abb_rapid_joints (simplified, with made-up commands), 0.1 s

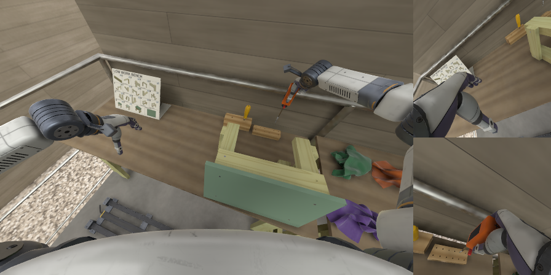R joints 94 48 -108 64 64 -48 65, 744 -434 325, 13 5 -99, 85 -52 9, 37, tips 12 17 128, 21 69 128, -1 70 132, -10 43 56, -22 41 51. L joints 29 79 -28 133 63 -67 37, 446 291 347, 0 0 -100, -97 26 0, 96, tips 15 13 123, 21 -106 124, 4 -106 126, -12 -107 121, -28 -105 102. Torso joints 819. Base. Head 0 52. Camera 127 0 764, 62 0 -79, 0 -100 0
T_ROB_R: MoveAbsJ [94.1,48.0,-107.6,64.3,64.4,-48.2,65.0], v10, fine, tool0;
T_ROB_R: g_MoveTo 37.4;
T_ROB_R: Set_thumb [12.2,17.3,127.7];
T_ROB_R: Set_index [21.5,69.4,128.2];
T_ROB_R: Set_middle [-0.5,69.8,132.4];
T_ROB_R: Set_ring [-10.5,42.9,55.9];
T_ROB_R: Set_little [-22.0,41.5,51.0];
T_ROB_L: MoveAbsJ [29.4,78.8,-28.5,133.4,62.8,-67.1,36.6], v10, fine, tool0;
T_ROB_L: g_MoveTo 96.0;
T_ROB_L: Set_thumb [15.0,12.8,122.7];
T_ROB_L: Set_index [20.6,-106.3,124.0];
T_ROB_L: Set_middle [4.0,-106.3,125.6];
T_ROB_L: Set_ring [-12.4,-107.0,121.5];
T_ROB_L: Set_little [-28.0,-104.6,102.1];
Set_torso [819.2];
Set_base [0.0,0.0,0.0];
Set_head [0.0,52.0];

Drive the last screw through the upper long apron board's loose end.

T_ROB_R: MoveAbsJ [100.2,54.6,-106.8,74.3,68.0,-52.5,58.7], v400, fine, tool0;
T_ROB_R: g_MoveTo 22.1;
T_ROB_R: Set_thumb [14.2,35.7,126.0];
T_ROB_R: Set_index [21.1,61.8,127.0];
T_ROB_R: Set_middle [2.2,57.9,128.4];
T_ROB_R: Set_ring [-10.6,43.1,55.7];
T_ROB_R: Set_little [-21.5,41.2,51.4];
T_ROB_L: MoveAbsJ [29.2,79.1,-28.4,133.5,62.8,-66.8,36.6], v20, fine, tool0;
T_ROB_L: Set_index [20.5,-106.3,124.1];
T_ROB_L: Set_little [-28.0,-104.7,102.2];
Set_base [0.0,0.1,0.0];
Set_head [-0.2,52.0];
